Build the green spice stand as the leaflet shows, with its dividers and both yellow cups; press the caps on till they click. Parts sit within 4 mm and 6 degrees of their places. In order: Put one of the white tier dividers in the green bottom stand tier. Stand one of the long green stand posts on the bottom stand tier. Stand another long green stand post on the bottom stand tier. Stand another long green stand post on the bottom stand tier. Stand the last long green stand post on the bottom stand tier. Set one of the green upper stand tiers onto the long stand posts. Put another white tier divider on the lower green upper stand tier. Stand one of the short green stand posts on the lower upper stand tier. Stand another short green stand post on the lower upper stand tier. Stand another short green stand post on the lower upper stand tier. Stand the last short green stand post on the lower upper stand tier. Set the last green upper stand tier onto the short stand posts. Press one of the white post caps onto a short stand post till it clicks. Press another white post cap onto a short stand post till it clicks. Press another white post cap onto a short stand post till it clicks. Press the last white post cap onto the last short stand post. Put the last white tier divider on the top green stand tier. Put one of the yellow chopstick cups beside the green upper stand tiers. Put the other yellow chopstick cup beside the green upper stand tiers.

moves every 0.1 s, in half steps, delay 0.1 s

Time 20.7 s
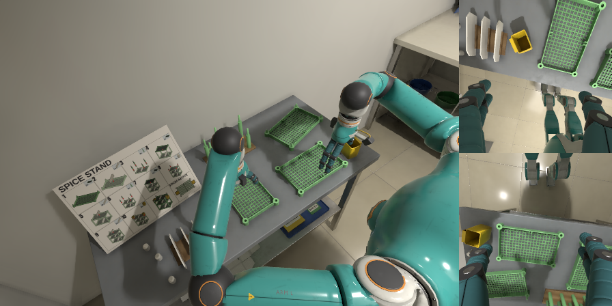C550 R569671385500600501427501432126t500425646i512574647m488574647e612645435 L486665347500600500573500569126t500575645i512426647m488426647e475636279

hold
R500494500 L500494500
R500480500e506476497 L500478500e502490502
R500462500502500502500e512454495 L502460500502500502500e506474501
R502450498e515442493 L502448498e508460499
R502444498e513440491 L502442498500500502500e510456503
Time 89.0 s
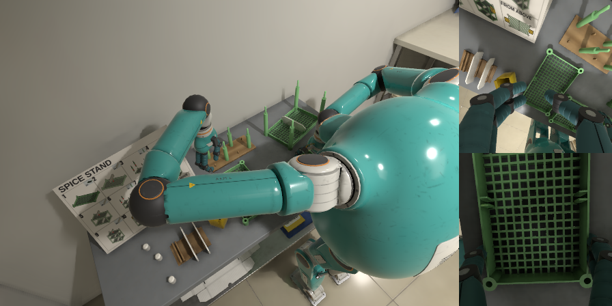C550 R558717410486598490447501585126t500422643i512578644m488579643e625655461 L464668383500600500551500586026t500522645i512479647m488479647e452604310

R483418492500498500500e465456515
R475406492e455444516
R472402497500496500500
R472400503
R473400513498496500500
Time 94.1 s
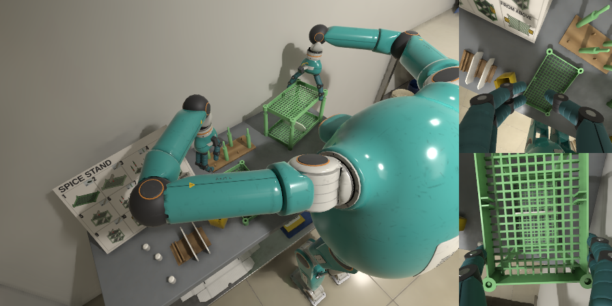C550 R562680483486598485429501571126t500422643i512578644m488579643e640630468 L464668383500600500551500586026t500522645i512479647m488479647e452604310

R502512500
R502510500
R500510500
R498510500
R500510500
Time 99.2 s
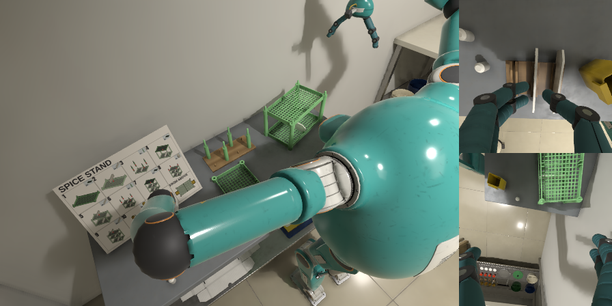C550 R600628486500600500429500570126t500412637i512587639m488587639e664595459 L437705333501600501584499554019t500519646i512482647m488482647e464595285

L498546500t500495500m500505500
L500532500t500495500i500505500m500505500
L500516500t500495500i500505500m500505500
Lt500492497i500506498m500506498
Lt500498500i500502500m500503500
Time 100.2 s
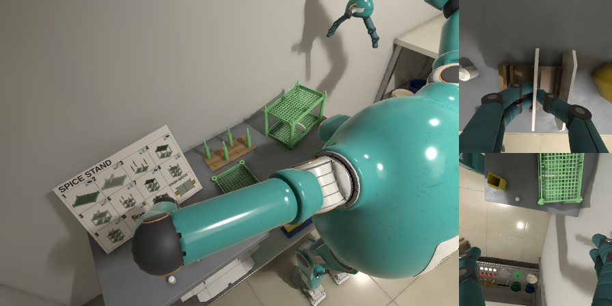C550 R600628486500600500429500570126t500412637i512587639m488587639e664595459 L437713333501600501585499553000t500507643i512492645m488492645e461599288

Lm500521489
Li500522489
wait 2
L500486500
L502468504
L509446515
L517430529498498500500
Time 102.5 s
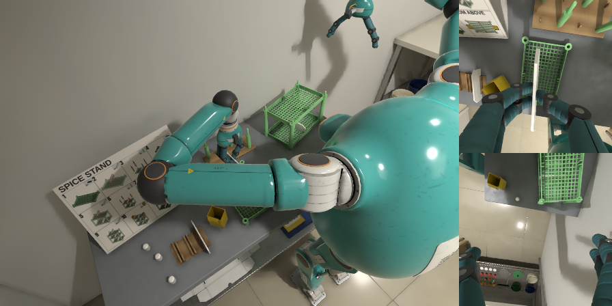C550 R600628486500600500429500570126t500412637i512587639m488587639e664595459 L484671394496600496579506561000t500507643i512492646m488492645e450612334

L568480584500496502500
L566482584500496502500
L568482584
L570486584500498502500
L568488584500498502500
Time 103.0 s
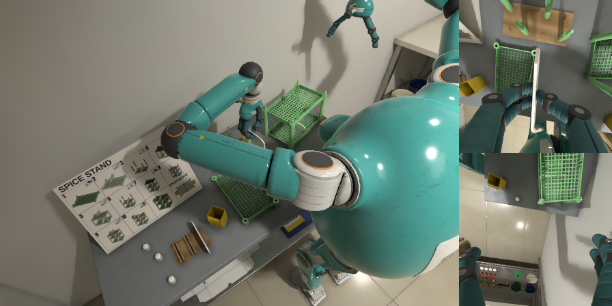C550 R600628486500600500429500570126t500412637i512587639m488587639e664595459 L503666417495600495577507564000t500507643i512492646m488492645e460612366

L568490584500496502500
L570490584500496502500
L570492582
L570496584500498500500
L570500584500496502500
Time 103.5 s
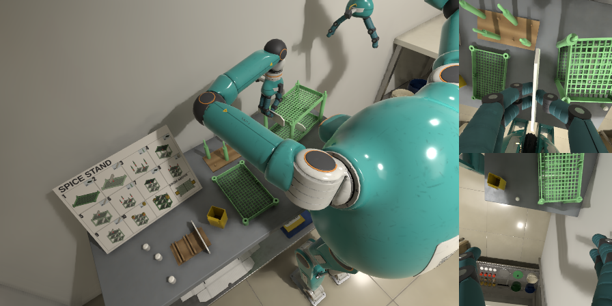C550 R600628486500600500429500570126t500412637i512587639m488587639e664595459 L522664440493600494575509566000t500507643i512492646m488492645e480611390

L570502584500496502500
L570506584500496502500
L570512582
L563520574500498502500
L554526565500496502500
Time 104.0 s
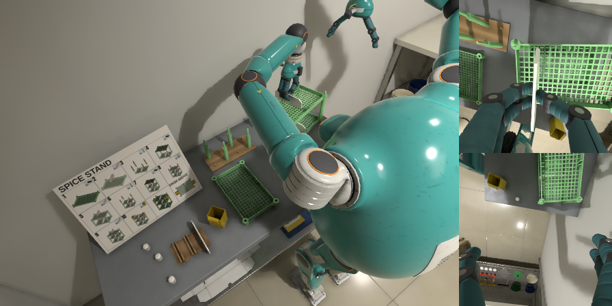C550 R600628486500600500429500570126t500412637i512587639m488587639e664595459 L540665461491599492572512568000t500507643i512492646m488492645e504611403

L539530547
L523530526
L507520511
L502510504
hold
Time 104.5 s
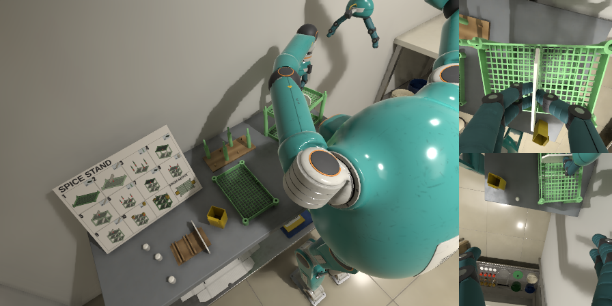C550 R600628486500600500429500570126t500412637i512587639m488587639e664595459 L549672471490599491571513569000t500507643i512492646m488492645e526614407

L500500500
hold
L496502500502498500500
L494506501
L494510501502498500500
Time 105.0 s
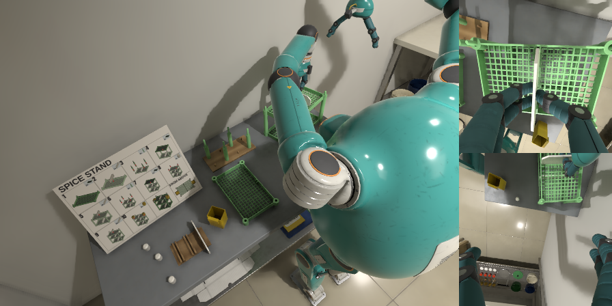C550 R600628486500600500429500570126t500412637i512587639m488587639e664595459 L549672471490599493570512570000t500507643i512492646m488492645e524615407

L496510498502496500500
L498510498
L498512500
L500512500
L500510500
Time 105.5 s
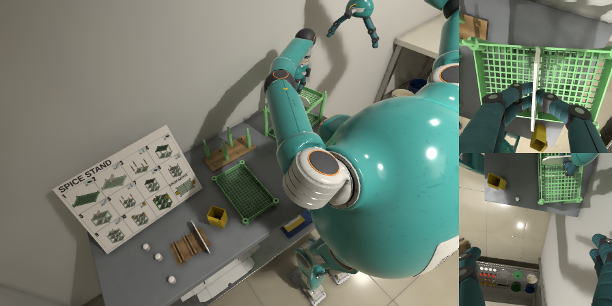C550 R600628486500600500429500570126t500412637i512587639m488587639e664595459 L548676471491599493569511571000t500507643i512492646m488492645e522616407

L500510500
L500512500
L500512500
L500512500
L500510500t500476485i500522487
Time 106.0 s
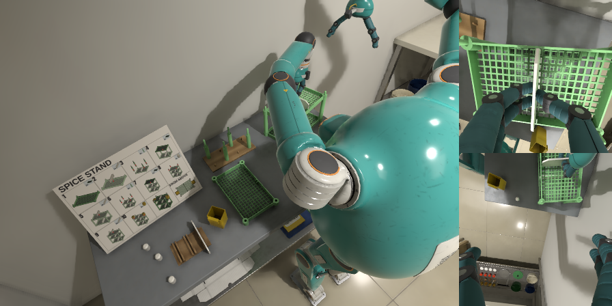C550 R600628486500600500429500570126t500412637i512587639m488587639e664595459 L548678471491599493569511571000t500507643i512492646m488492645e522618407

L500508500
L500506500
hold
hold
hold
L500502500t500486493i500513494m500512495
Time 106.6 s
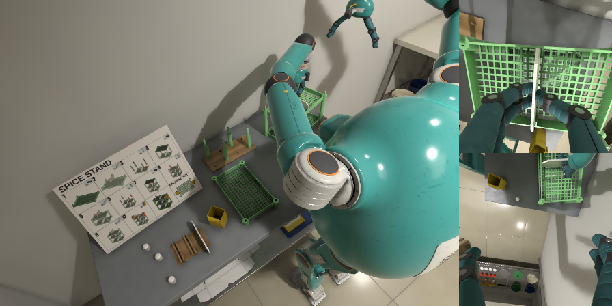C550 R600628486500600500429500570126t500412637i512587639m488587639e664595459 L548679471491599493569511571000t500507643i512492645m488492645e523618407

L500500500t500499500i500501500m500501500
Lt500501500i500499500m500499500
L500500500
Lt500501499i500499499m500499499
Lt500502500i500498500m500498500
Lt500507501i500494500m500494500
Lt500509502i500494501m500494501
Lt500507502
R500500500 Lt500503501
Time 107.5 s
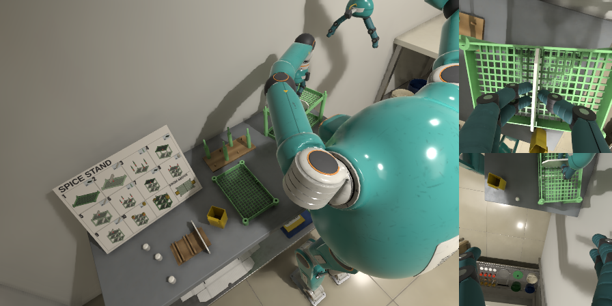C550 R600628486500600500429500570126t500412637i512587639m488587639e664595459 L548679471491599493569511571014t500516645i512485646m488485646e523618407

Lt500501500
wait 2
Rt500508506i500490506m500491506 L500486500
R498500498t500512508i500486508m500487508 L498468500
R487502493t500513507i500487507m500487507 L496446496502500500500
R473508486t500513504i500488504m500486504 L489434489502500498500
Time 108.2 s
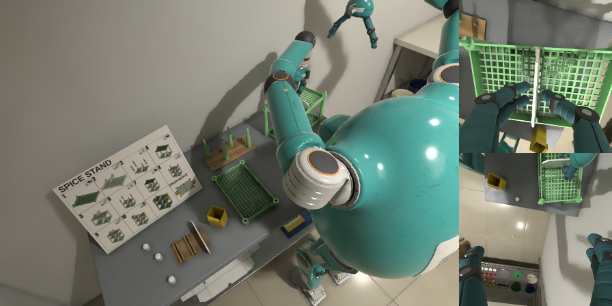C550 R600628486500600500429500570126t500420643i512578644m488578644e663595459 L548674471491599494569511571017t500518645i512484646m488484646e521614407

R452518478t500509501i500489501m500487501 L471444469502500496500
R437526472500500502500i500488500m500488500 L453460448
R424536465i500489500m500489500 L439474431502500498500
R416542460502500502500t500504500i500489500m500489500 L434482422502500496500
R412546458502498502500t500510500i500488500m500488500 L432488416
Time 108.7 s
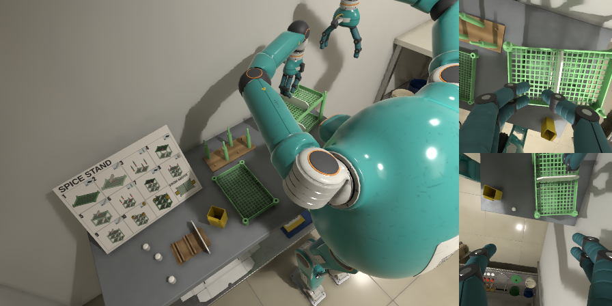C550 R584635479499600500429499570111t500431646i512560647m488559647e652599464 L537662459493600496570507572017t500518645i512484646m488484646e494609398

R412546458t500511500i500489500m500489500 L432492416500498498500
R410548458502498502500t500510500i500489500m500489500 L432496416500498498500
R412550460502500504500t500509500i500488500m500488500e427516511 L432498418500500496500
R412550460502500504500t500508500i500488500m500488500 L430500416
R412550460t500509500i500488500m500488500 L430502416500500498500
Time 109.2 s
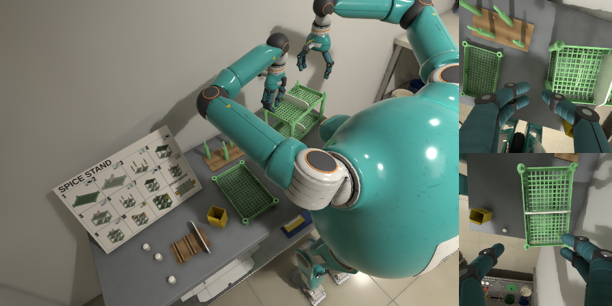C550 R559648468497600503428496570079t500446646i512542647m488542647e631604469 L518660436496600498569504572017t500518645i512484646m488484646e469609379

R410548462502498504500t500510500i500488500m500488500 L430502418502500498500
R410548462t500510500i500488500m500488500 L428502418
R410548462502498504500t500510500i500495500m500495500 L430502420500500498500
R408548462502498504500t500511500i500494500m500495500 L430504420
R408548462502500504500t500512500m500497500 L430506420500500498500
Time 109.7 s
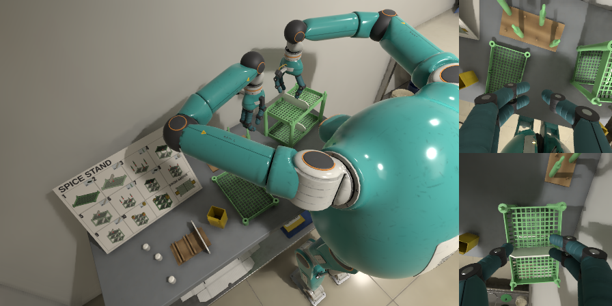C550 R536660459496600504427494569051t500459646i512528647m488527647e612610467 L500661416497600500569502572017t500518645i512484646m488484646e456609357

R408546462502500504500t500512500e417518468 L428508420500500498500
R408544464502498504500t500504499i500495499m500495499 L431512424500500498500
R406542465504498504500t500513496i500488497m500488497 L435520430500500498500
R410546466t500505499i500497499m500497499 L451526448500500498500
R417548470502498504500t500512497i500494498m500494498 L471526471
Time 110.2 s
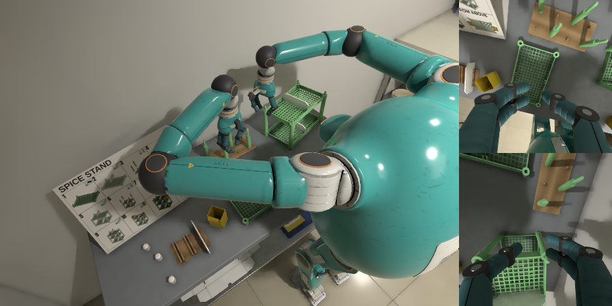C550 R508674448493600507427491568025t500476644i512518645m488518645e583617454 L480665393500600500569500572017t500518645i512484646m488483646e450608323

R440544478t500497502i500506502m500507502 L487518489
R467536487 L496508498
R486522497
R496510500i500503500
Rm500501500
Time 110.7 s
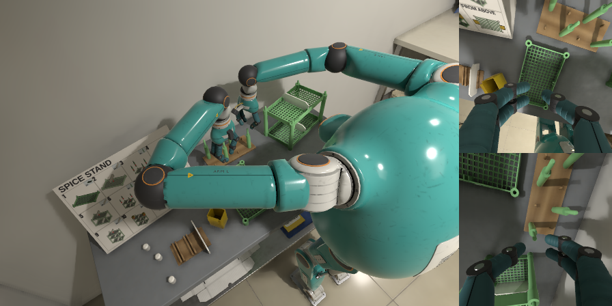C550 R496683445492599507427489567030t500476645i512523647m488524647e574622447 L477668391500600500569500572017t500518645i512484646m488483646e450608321

hold
hold
R502508500
R502522500
R502538500
R502548500502500502500e502520500
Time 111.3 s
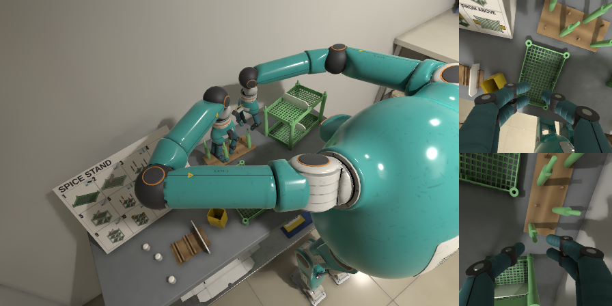C550 R496686445492599507427489567032t500475646i512524646m488524647e575624447 L477668391500600500569500572017t500518645i512484646m488483646e450608321

R502554500e502522498
R500552500t500501500m500498500
R500546500t500509500i500491500m500490500
R500536500t500512500i500488500m500487500
R500522500t500511500i500488500m500488500
